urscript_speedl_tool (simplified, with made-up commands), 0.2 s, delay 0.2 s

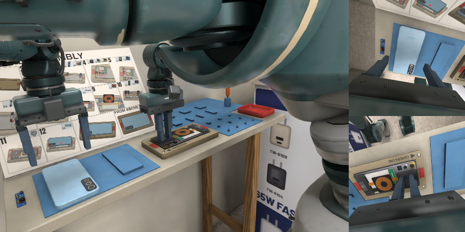R -41 239 567, 0 100 0, -79 0 -61, 14. L -244 197 414, 0 100 0, 80 0 61, 92. Base. Camera 271, -2 31 95, 100 6 0

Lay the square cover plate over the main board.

right: speedl(in_tool([0.000, 0.000, 0.000, 0.00, 0.00, 0.00]), a=5)
right: rq_move(190)
left: speedl(in_tool([0.000, 0.000, 0.000, 0.00, 0.00, 0.00]), a=5)
left: rq_move(43)
set_base([0.000, 0.000, 0.00])
